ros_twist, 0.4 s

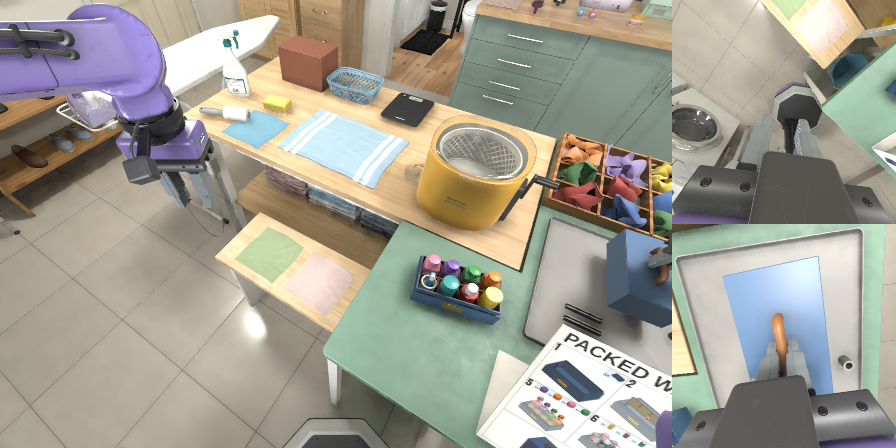R 482 -744 138, 21 -12 -97, -48 -88 0, 11. L 451 220 393, 0 0 -100, 0 -100 0, 31. Base. Head 0 52. Camera 125 -1 740, 62 0 -79, 0 -100 0

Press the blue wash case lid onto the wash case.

right_twist: {linear: {x: 0.001, y: 0.008, z: 0.013}, angular: {x: 0.00, y: 0.00, z: 0.05}}
right_gripper: {position: 0.000}
left_twist: {linear: {x: 0.000, y: 0.000, z: 0.000}, angular: {x: 0.00, y: 0.00, z: 0.00}}
left_gripper: {position: 0.031}
cmd_vel: {linear: {x: 0.000, y: 0.000}, angular: {z: 0.000}}
head: {pan: 0.00, tilt: 0.00}
